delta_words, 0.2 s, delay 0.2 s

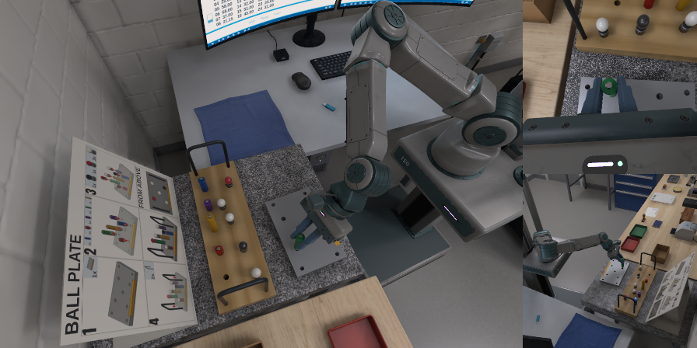R 80 645 219, -54 79 -30, -48 0 88, 19. Camera 1643, -1 85 53, 100 2 0

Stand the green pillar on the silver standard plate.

R right 1 down 15 away 1 close 19
